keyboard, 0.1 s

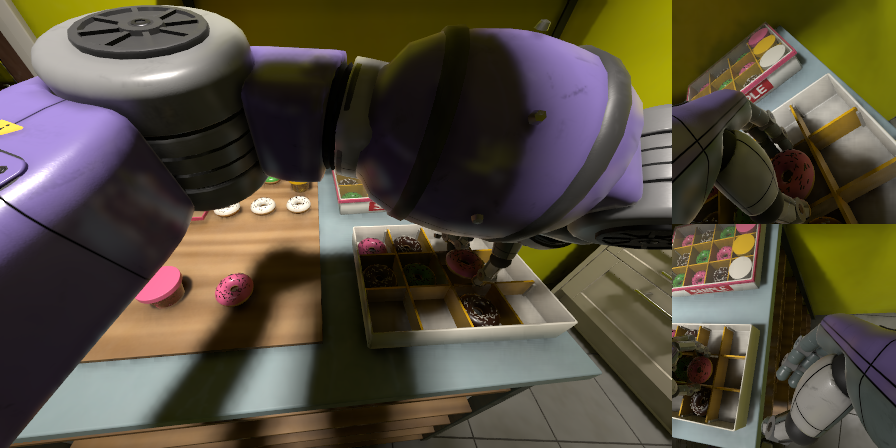R 420 139 219, -65 61 -46, -2 59 81, 39, tips 15 20 124, 21 74 125, 4 74 125, -12 75 122. L 203 266 227, 1 100 0, 6 0 -100, 50, tips 15 -13 125, 23 -77 126, 6 -78 125, -10 -41 62. Base. Camera 320, 0 65 76, 100 0 0

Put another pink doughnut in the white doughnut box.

L> x15
